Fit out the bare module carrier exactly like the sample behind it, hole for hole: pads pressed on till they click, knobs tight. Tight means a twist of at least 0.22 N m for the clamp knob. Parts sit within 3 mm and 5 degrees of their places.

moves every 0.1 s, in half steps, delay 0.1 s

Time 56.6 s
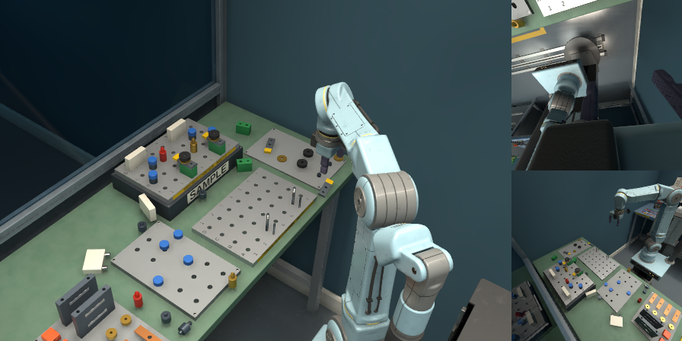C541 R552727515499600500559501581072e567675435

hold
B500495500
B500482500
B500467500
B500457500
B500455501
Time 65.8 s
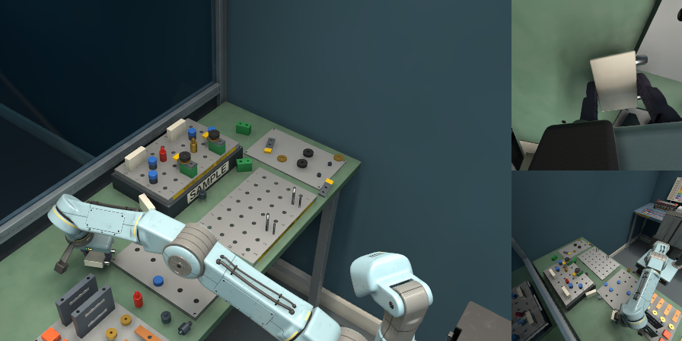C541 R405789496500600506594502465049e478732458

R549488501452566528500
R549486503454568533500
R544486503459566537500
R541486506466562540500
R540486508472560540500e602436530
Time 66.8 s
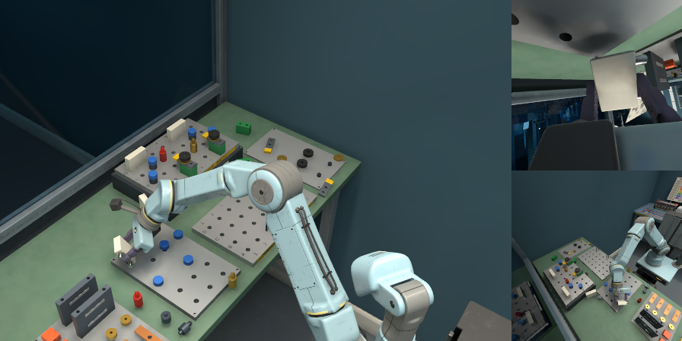C541 R425782500428569491514501401049e525704476

R522494509498530525500
R520496508500526522500
R517498505501524518500
R517498505503524519500e574582578
R518496510502522520500e562584569
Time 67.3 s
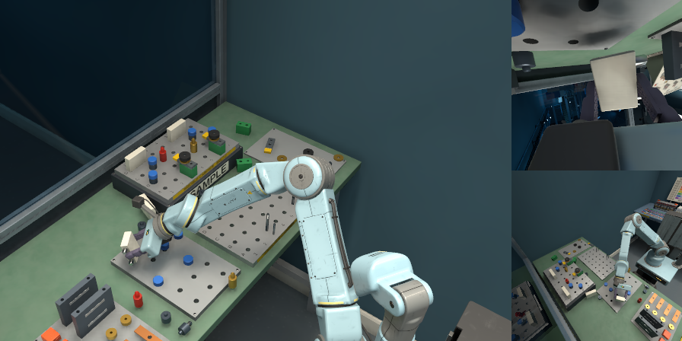C541 R430782502416554511487501401049e546717495

R516496509502522520500e544572551
R515500506503522519500e531564539
R515514506503520519500e521572539
R513528505505518515500
R507524503504512510500
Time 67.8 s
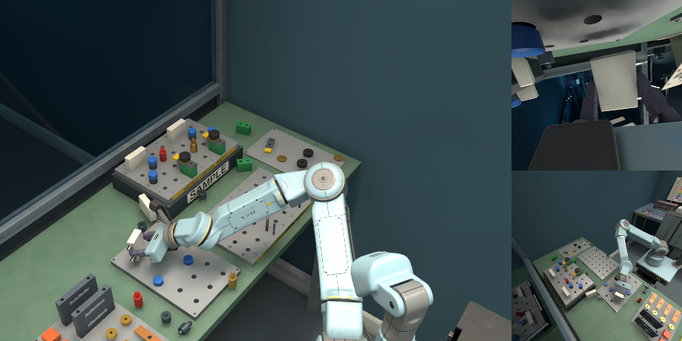C541 R435784504413539530468500405049e554737507

hold
R500500500500500500500
R500500500
hold
R500506500
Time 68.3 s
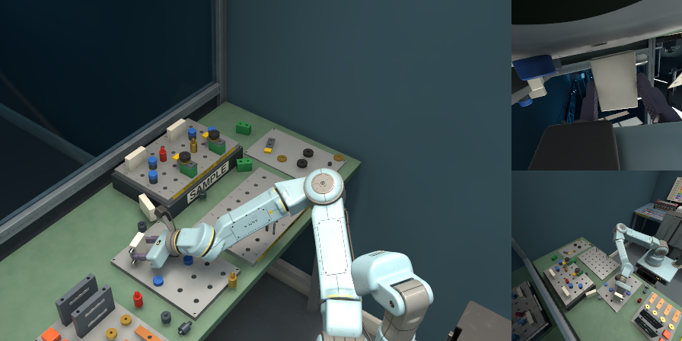C541 R435786504413537531466500406049e554739508

R501510498
R501510498
R500510500
R500510500
R500510500
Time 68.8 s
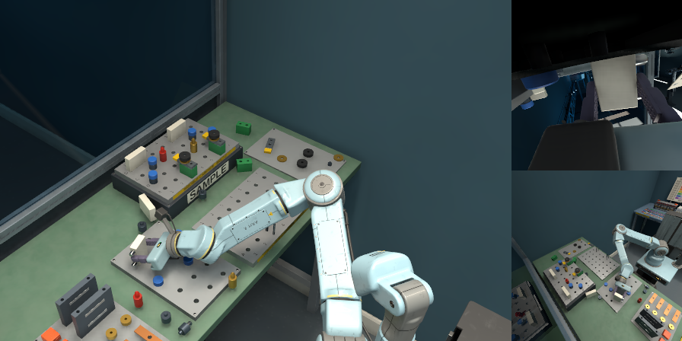C541 R435788504412537531466500406049e554742509

R502500501
hold
R500498500
hold
hold
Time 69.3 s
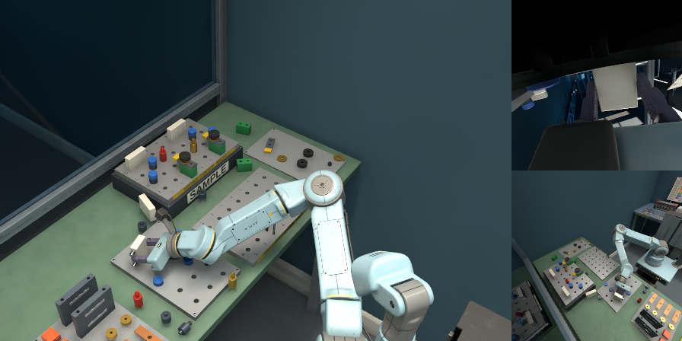C541 R435788504413537531466500406049e554741509

hold
R500500500500500500510
R502500501500500500508
hold
R500500500
R500500500
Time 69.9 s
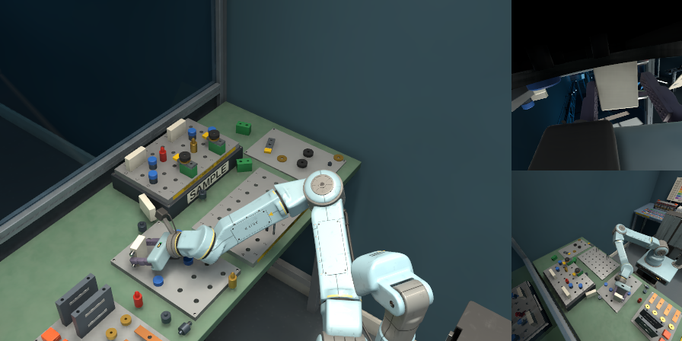C541 R435788504413537531466500406057e554741509

R504500502
R511496500
R519492495
R519480491
R513464495499500497500
R512462492496500490491e507430468
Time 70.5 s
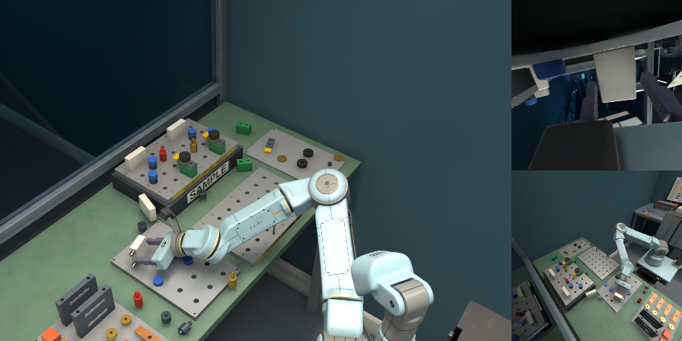C541 R439785503413538531466500406057e558736507

R521472485491500479500e503412456
R529482477490500472500e501402444
R533482477489500469500e498398432
R533482477490500468500e493394419
R533482479491500470491e483398411
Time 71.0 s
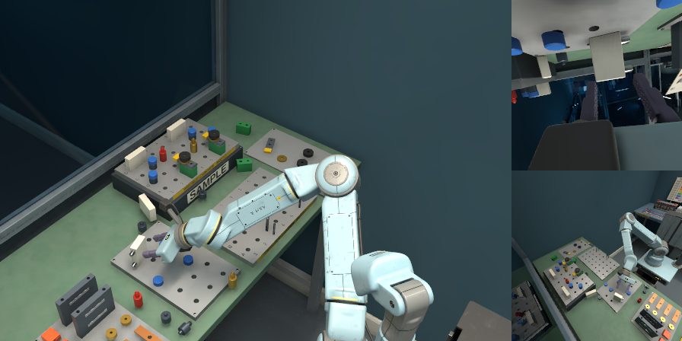C541 R446777498423558527467500406048e558710491

R527488481491500475500e478412413
R521490485492502482500e480438429
R519488486492502482500e490460450
R518490488494500482500e502482479
R518492488494500484500e513500501
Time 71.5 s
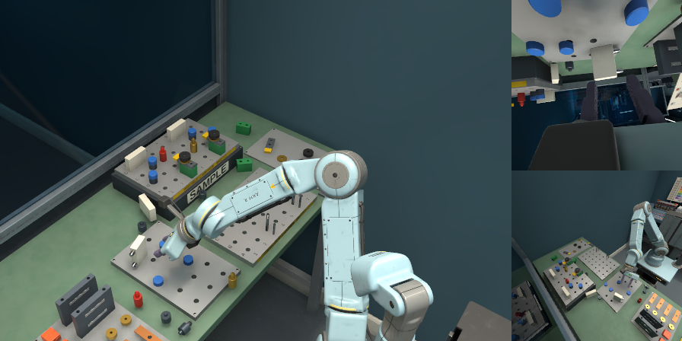C541 R452773494437574523466500406039e555695475

R519492486492500482500e518510514
R520492484492500482500e516514518
R520492484494500482500e513512516
R519492486494500482500e509508510
R521490487492500482492
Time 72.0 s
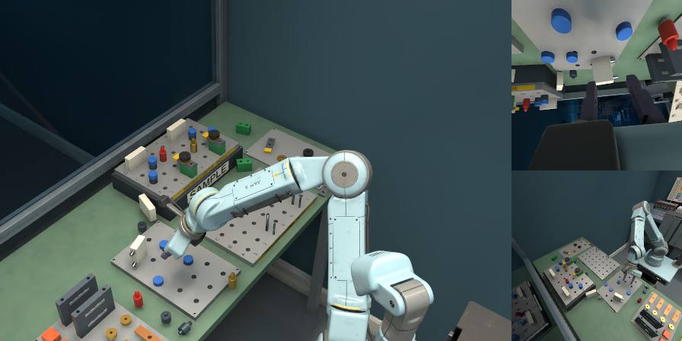C541 R457771490450585518466500406039e559697478

R532484481489500474500
R546476467486502460500
R556470460484502450500
R551470461482500454496e481482477
R538478472486500466500e487496495
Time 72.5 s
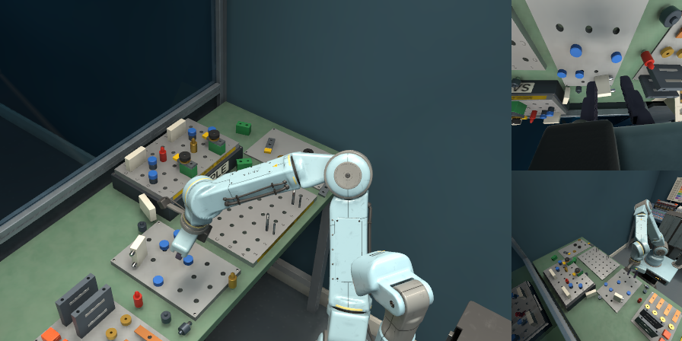C541 R469765482480598507466500406029e557693473

R527486481491500475500e493520527
R522490483493500480500e499558571
R514492493497502486500e499560569
R504496500
hold
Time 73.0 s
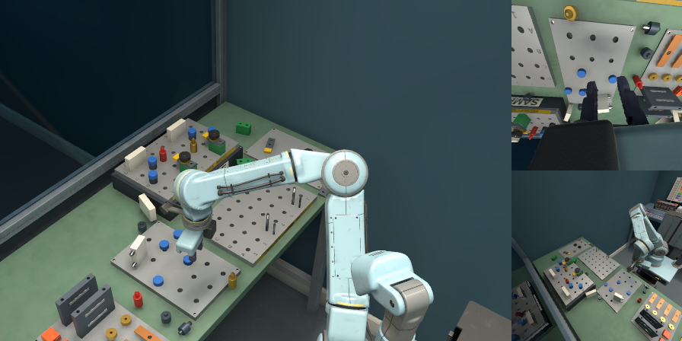C541 R475762477499600500466500406027e557702484

R500502500500500500500
hold
hold
hold
R497502497
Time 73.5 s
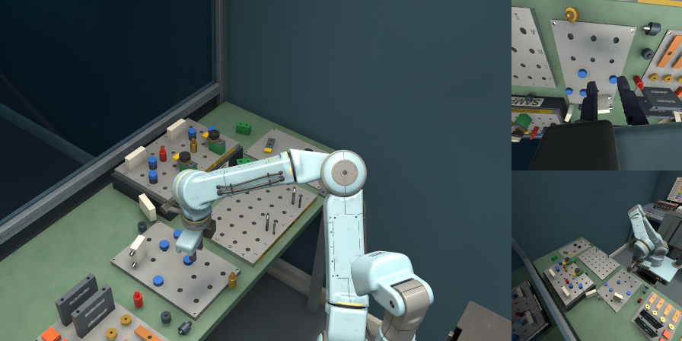C541 R475762477500600500466500406027e556703484

R494504493503502499500
R492506492505502498500
R493508491505502498500
R492510488505502498500e483486484
R488510486507502499500
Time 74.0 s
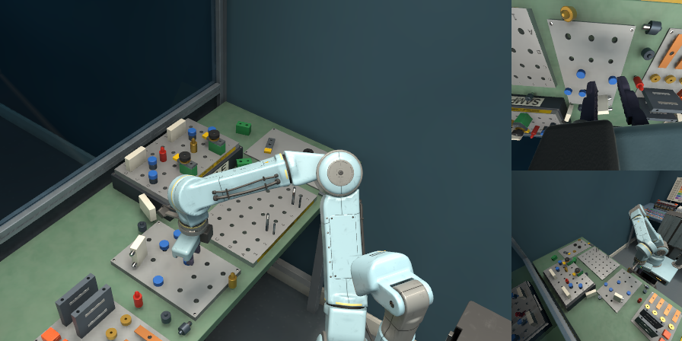C541 R473764475501600504465504407027e553700481

R487512484510504498500
R487512484510504498500e475482477
R487512479510504498500e473480471
R487514479511504500500e474480468
R487514479513504501500e475480466
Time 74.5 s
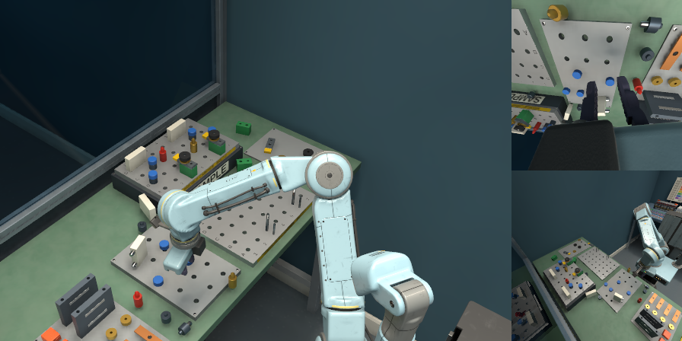C541 R470767470504599513461514409027e546696474

R488512478513504501500e472478462
R486512477514506502500e473476461
R488512478516506502500e473476456
R488510478516504504500e477476451
R490506478517504505500e480476448
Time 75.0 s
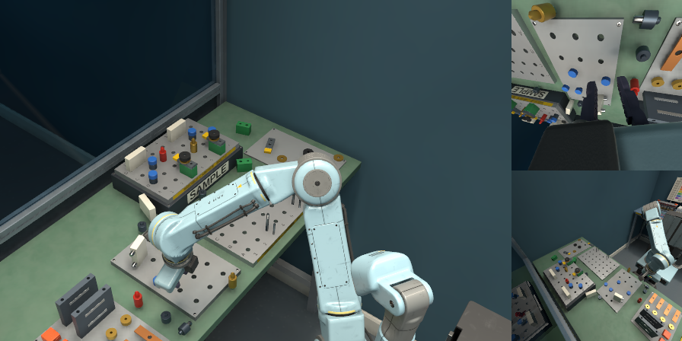C541 R466771464503596527457526414027e539689463

R490504476517504507500e483474443
R490502476518504510500e485474437
R491498479517504511500e489476437
R489496480518502514500e495476435
R486492486516498520500e502476434
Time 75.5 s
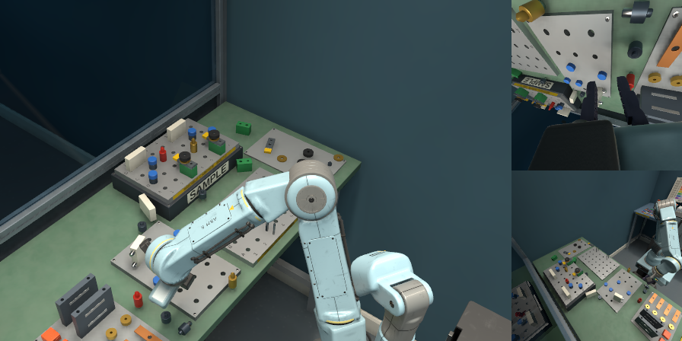C541 R463771457493589544450536421027e535683446

R481492499513492521500e509480443
R474492511510484522500e510486456
R471494518508478518500e510490472
R473492523506476518500e510492480
R472492525505474515500e511494485
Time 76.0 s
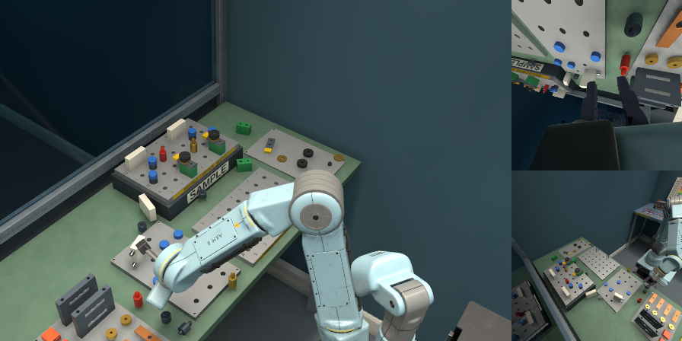C541 R456769461472583548456534417027e537679436

R473490523505470513500e509496489
R474490520505468513500e511496489
R480490518505468513500e512496488
R483488515506468511500e512496488
R486488512505466509500e511494489
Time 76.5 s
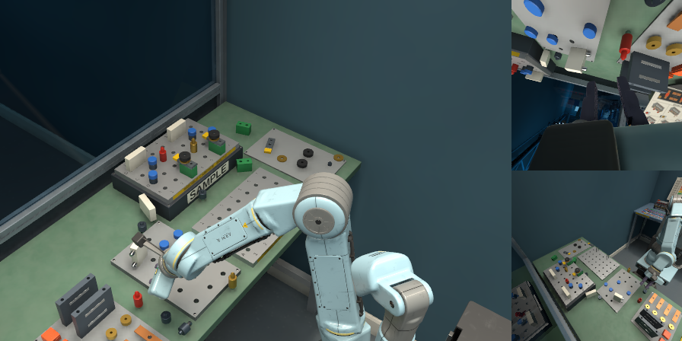C541 R450766466449576541478535409027e540678432

R492488508505464509500e511494489
R497488503506464507500e512496488
R501490498505464504500e512496488
R504490495505464504500e511496489
R508488492505462504500e511496489
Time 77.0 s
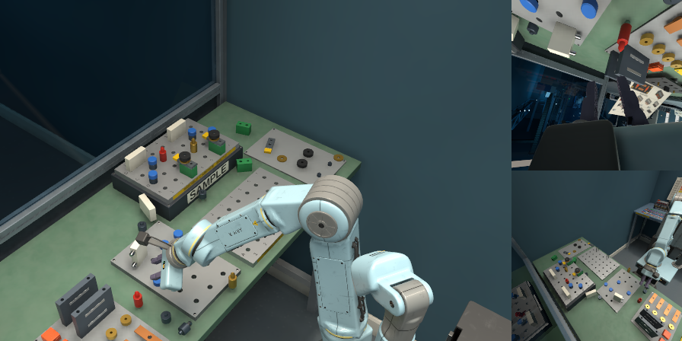C541 R450763466432570522511540409027e543676429

R510490487503462503500e511498489
R508490482504460502500e508498492
R506492481503462497500e504498495
R505496483504468495500e501500498
R505498483503470493500e499500497
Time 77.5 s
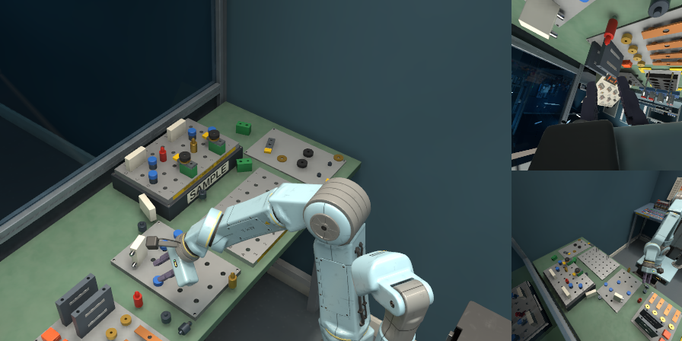C541 R452761462429570502539543419027e544676427

R507498483504472491500
R511500485505474489500
R514502488505476487500
R516504492506476485500
R518506494504478484500
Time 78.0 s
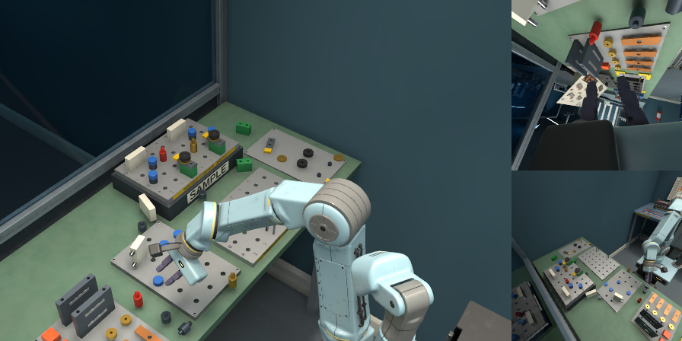C541 R456761458440579488565540435027e544676427

R521506496504480484500
R524506499505480483500
R527506503506482481500
R528508505506484481500e493500495
R527506507508486482500
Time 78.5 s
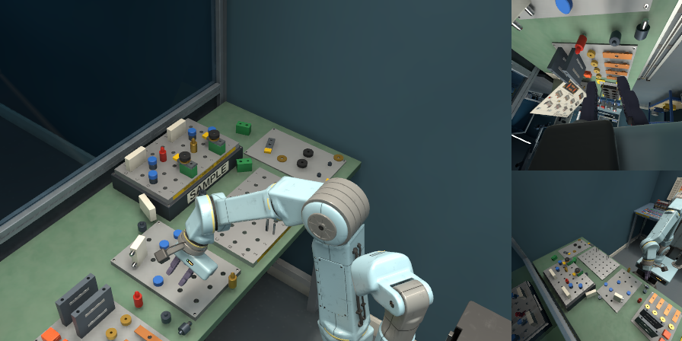C541 R463763458456589484581531450027e543676427

R528504510508488482500
R531504513508490482500
R530502512508490482500
R527500513508490482500
R526500515508492482500
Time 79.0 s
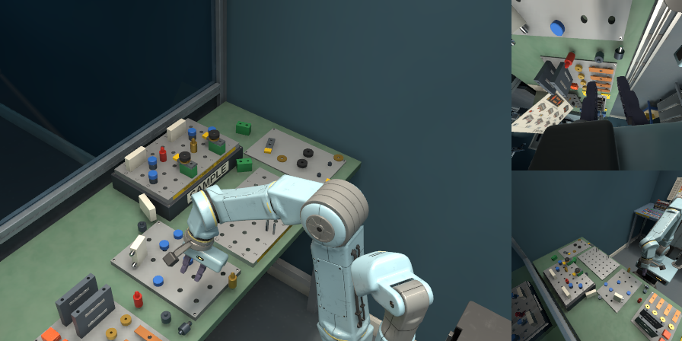C541 R470763462472595487589521459027e543676427

R526500515508494482500
R525498517507496483500
R524498516506496485500
R522498516506496485500
R522498516508498486500
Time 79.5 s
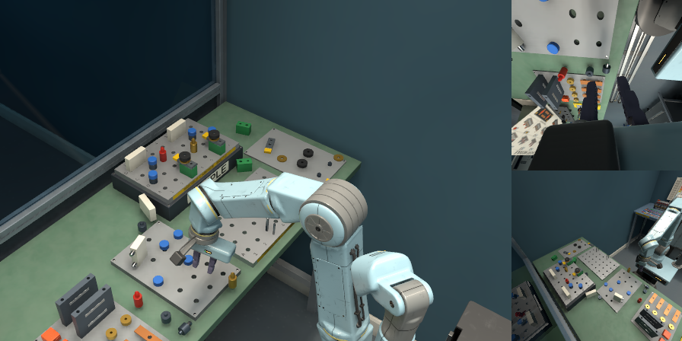C541 R478763467489599493593508465027e543676427

R520496515507498488500
R516496513506498492500
R512496512506500492500e494500493
R511496509504500491500
R510498506503498493500
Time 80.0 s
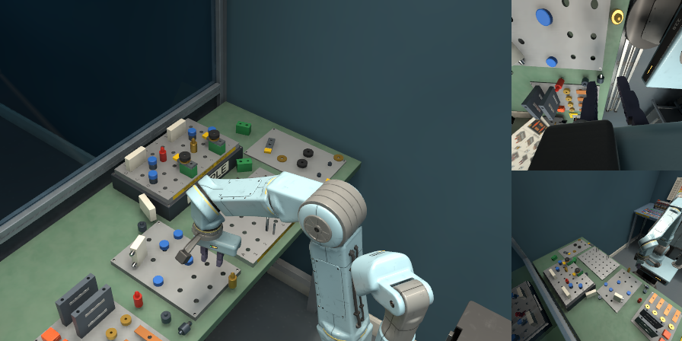C541 R481762469497600498594502466027e542676426

R510500508
R507498505503500497500
R504498502
R502500501501500498500
hold
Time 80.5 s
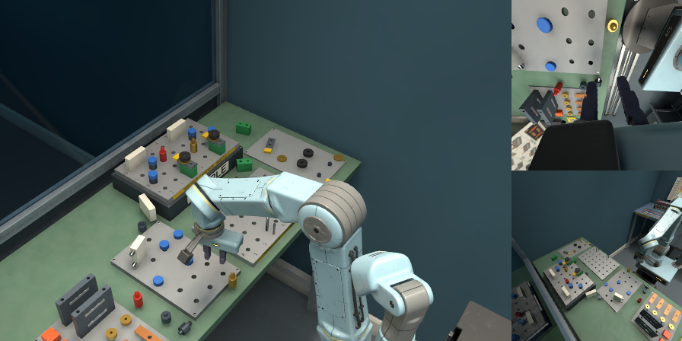C541 R483762471500600500594500466027e542676426

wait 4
R498500499
hold
hold
hold
R484504508492500503500
R464510520480500507500
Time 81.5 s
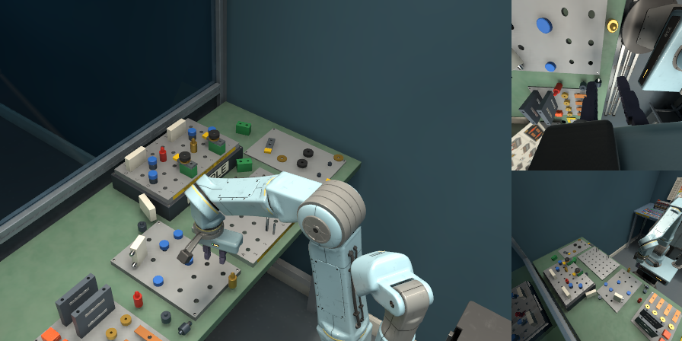C541 R482762471500600499594500466027e540677427

R436520539465500511500
R416526552454500518500
R406528559449500518500
R402526559446500521500
R405524556448502520500
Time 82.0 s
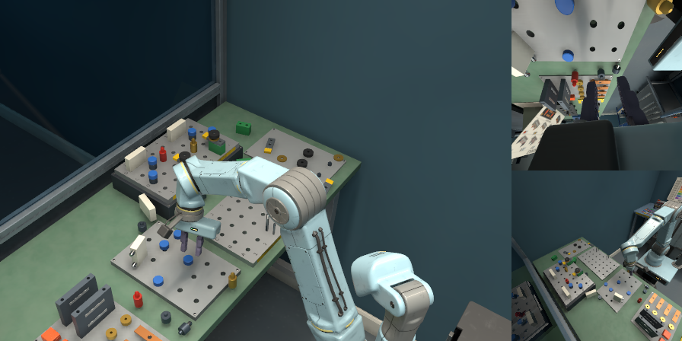C541 R462767483488592462594499467027e521691454

R408522555450502521500
R414522551456500518500
R423518546458500517500
R431516541463500515500
R445512533469502511500
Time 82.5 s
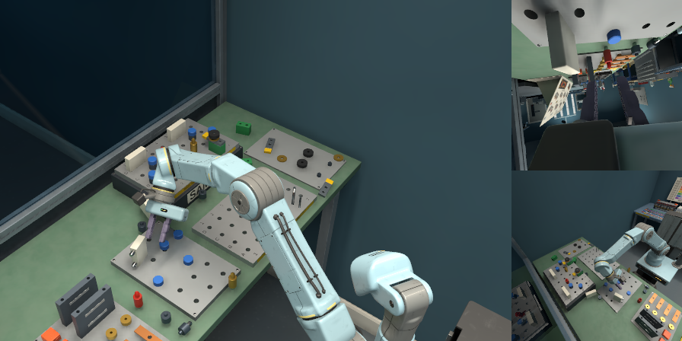C541 R437773498474562426594500467027e507720481

R460510524476502510500
R480504511
R494502504
hold
hold
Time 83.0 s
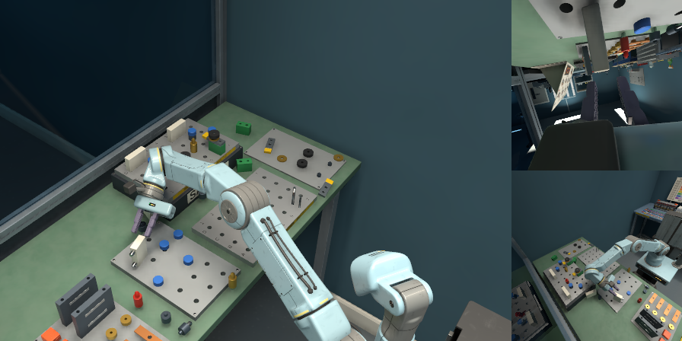C541 R432774501471552420594500466027e503731486

R497512497
R496526494
R498544495498498499500
R501554498
R500552500500500500500
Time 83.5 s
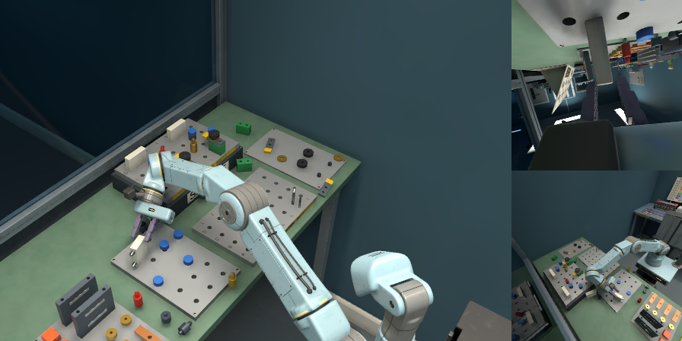C541 R431781500472552419594500467027e502734487

R500538500
R503520499
R503508499500500500485
hold
hold
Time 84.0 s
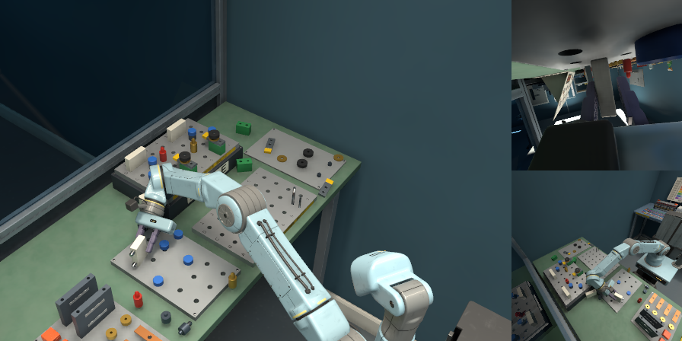C541 R431788500472552419594500467020e502736488

hold
hold
hold
R500496500501500498490
R501480503503500499500
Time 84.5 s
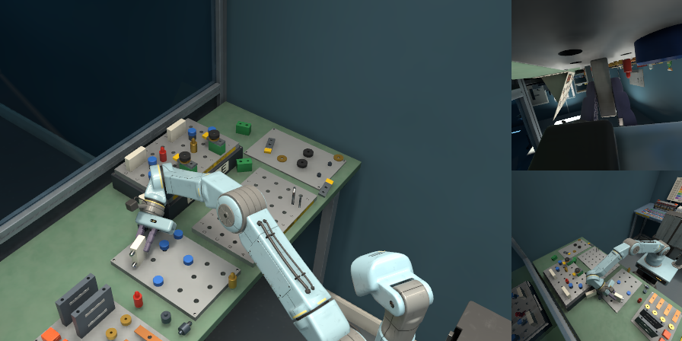C541 R431788500472552420594500467019e502736488

R510462508508502497500
R537454526531506487500
R566456545557510478500
R583466556571512471500
R587480562575514466500
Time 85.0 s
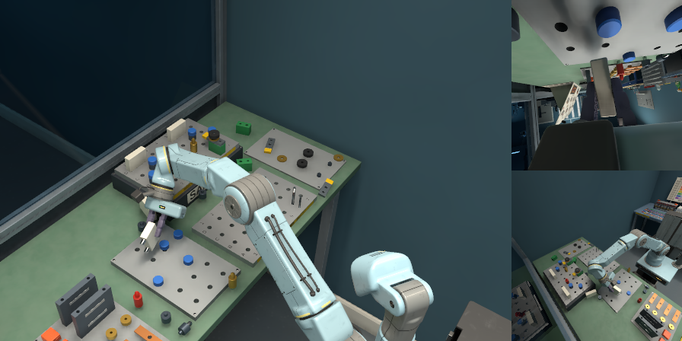C541 R444778509477582447592500460019e508715477

R589484563576514462500
R595478563577514461500
R592478564573514459500
R592480564572514456500
R588500558569514455500e474484442
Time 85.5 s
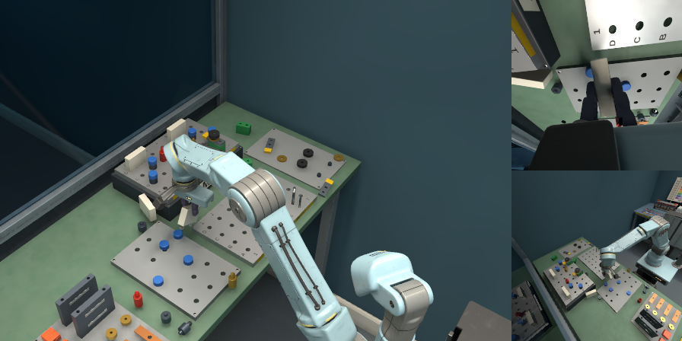C541 R469773526509599515585500448019e509698456

R580524553561514458500
R549540533539508473500
R519542512516502487500
R506528502
hold
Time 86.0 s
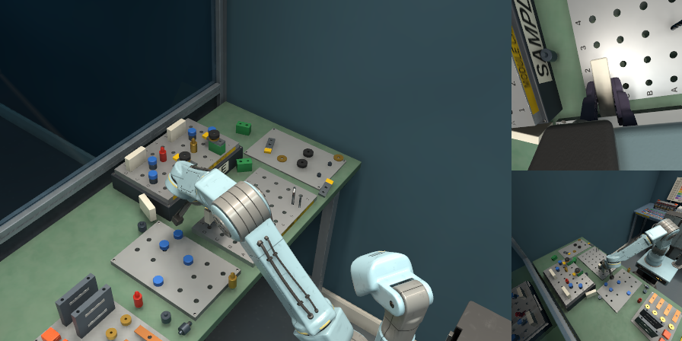C541 R480782534530586542581499442019e501700450

hold
hold
R499506502502502501500
R498510506
R496512505
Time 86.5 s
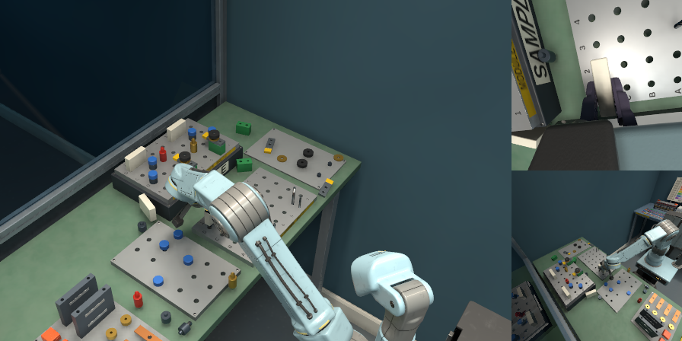C541 R480783535531585542581500441019e500701450

R497514503
R499516502
R499518502
R500518500
R500516500499500502500
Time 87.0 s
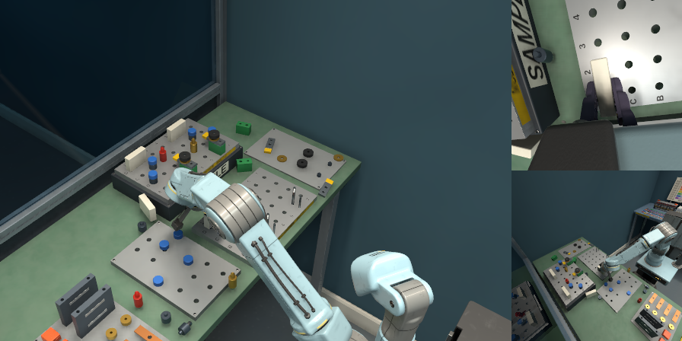C541 R480788535531585542581500441019e498704452

R500510500
hold
hold
R500500500
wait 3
R500500500500500500510
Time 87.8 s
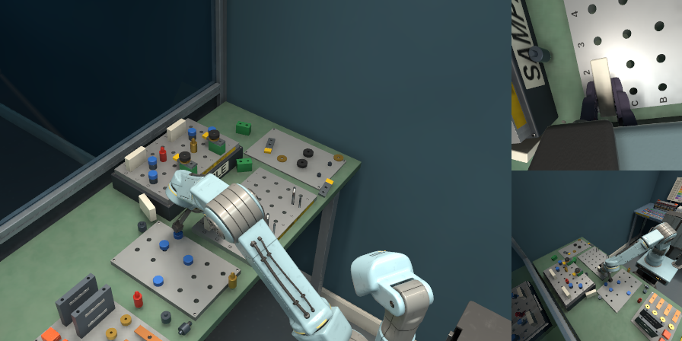C541 R480788535530586542581501441019e498704452

R500500500500500500508
hold
hold
R500494500
R498478499
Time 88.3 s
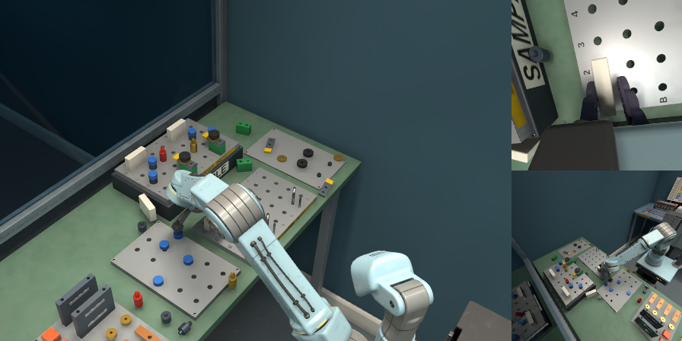C541 R480788535530586542581501441027e498704452

R498452499
R497420497
R496406479
R491418444
R485452416500502500500
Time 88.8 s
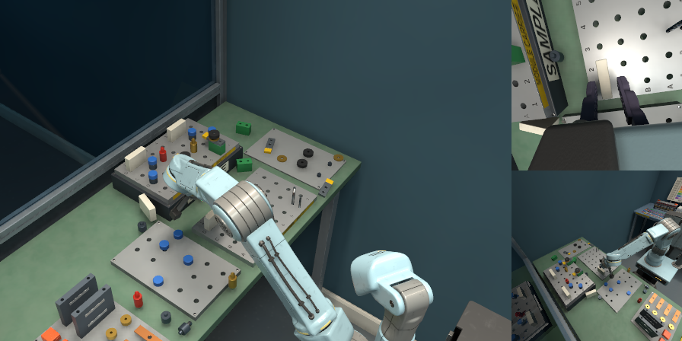C541 R478769529530586542581501441027e505695444

R482494397
R481526390498502499503
R480536388498502499500
R483536391
R481538388
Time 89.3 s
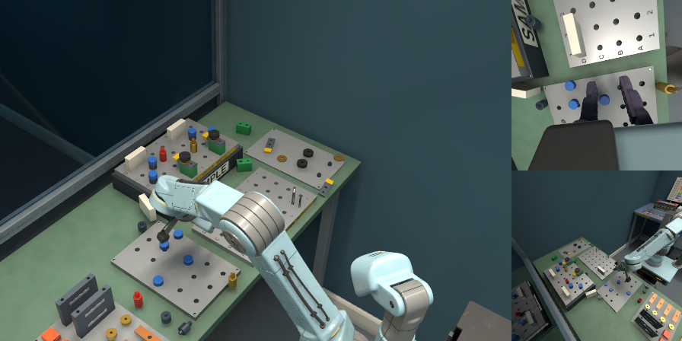C541 R474773500530586541580501440030e507689428

R480536388499502502500
R481536388
R483536391498502499500
R480536392498502499500
R479538389497502501503
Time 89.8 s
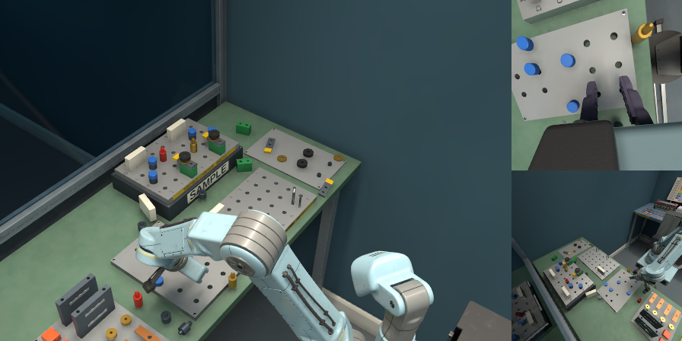C541 R469783469531586541579501439030e507688414

R483536391497502501503
R485532405
R488524430
R493512460
R497506481
